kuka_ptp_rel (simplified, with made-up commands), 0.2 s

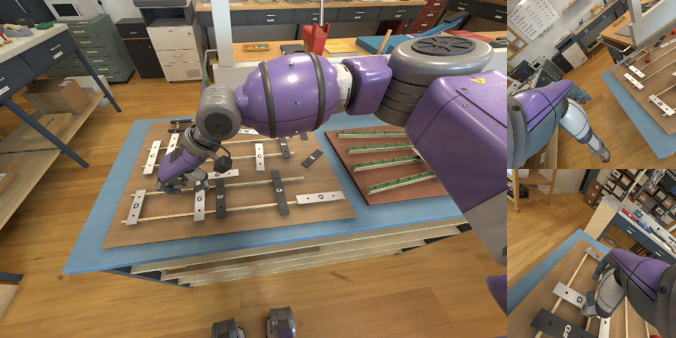R joints 119 20 -100 107 92 -44 -4, 397 113 57, -2 0 -100, 0 100 0, 16, tips 17 25 106, 17 69 107, 7 43 74, -10 40 66. L joints 126 107 -63 119 96 -85 14, 353 444 262, 0 0 -100, -100 0 0, 96, tips 15 12 123, 21 -106 124, 4 -106 125, -13 -107 122. Torso joints 398. Base. Head -8 52. Camera 171 -11 411, 61 -9 -79, -14 -99 0

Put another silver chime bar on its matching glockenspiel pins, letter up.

R: PTP_REL {A1 -0.85, A2 -10.21, A3 0.49, A4 -8.57, A5 -1.01, A6 -0.16, A7 2.37}
R: GRIP(15.1)
L: PTP_REL {A1 -0.10, A2 0.08, A3 -0.23, A4 0.06, A5 -0.07, A6 0.23, A7 -0.03}
SET_torso({t1 1.0})
